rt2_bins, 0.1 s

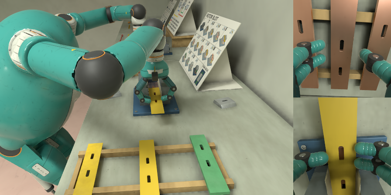R 422 -245 49, 0 0 -100, -99 11 0, 33, tips 0 -27 129, 12 24 130, -12 23 130. L 431 208 63, 0 0 -100, -99 11 0, 49, tips 0 34 145, 12 -32 147, -12 -32 147. Base. Camera 305 -941 401, 11 90 -43, 99 -15 -5

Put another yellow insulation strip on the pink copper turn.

0 128 128 127 128 128 128 193 128 128 128 128 128 128 128 128 128 128 128 128 128 128 128 155 128 128 128 128 128 128 128 128 128 128 128 128
